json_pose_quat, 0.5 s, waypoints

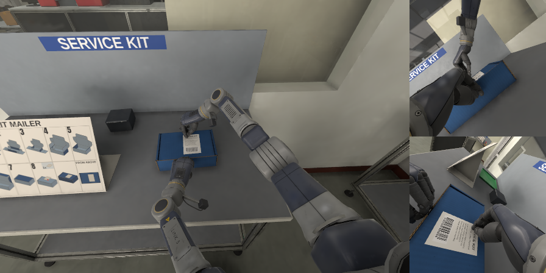R 655 48 946, 3 14 -99, 11 98 14, 0, tips 14 50 121, 22 52 126, 4 51 124, -12 51 121, -28 53 109. L 514 35 901, 65 -15 -74, -72 16 -67, 0, tips 13 -57 118, 21 -46 124, 2 -49 124, -12 -49 121, -27 -53 110. Base. Camera 115 -5 1473, 71 -3 -71, -5 -100 0
{"right": {"position": [0.655, 0.048, 0.946], "rotation": [0.012, 0.056, 0.996, 0.072], "gripper": 0.000, "thumb": [0.014, 0.050, 0.121], "index": [0.022, 0.052, 0.126], "middle": [0.004, 0.051, 0.124], "ring": [-0.012, 0.051, 0.121], "little": [-0.028, 0.053, 0.109]}, "left": {"position": [0.514, 0.035, 0.901], "rotation": [0.224, -0.583, 0.729, -0.280], "gripper": 0.000, "thumb": [0.013, -0.057, 0.118], "index": [0.021, -0.046, 0.124], "middle": [0.002, -0.049, 0.124], "ring": [-0.012, -0.049, 0.121], "little": [-0.027, -0.053, 0.110]}, "base": [0.000, 0.000, 0.000]}

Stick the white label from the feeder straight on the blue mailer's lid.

{"right": {"position": [0.651, 0.047, 0.942], "rotation": [0.003, 0.058, 0.996, 0.073], "thumb": [0.020, 0.075, 0.106], "index": [0.019, 0.033, 0.117], "middle": [0.005, 0.044, 0.120]}, "left": {"rotation": [0.223, -0.583, 0.730, -0.280], "thumb": [0.019, -0.073, 0.109], "index": [0.019, -0.033, 0.117], "middle": [0.005, -0.042, 0.120], "ring": [-0.013, -0.050, 0.122]}}
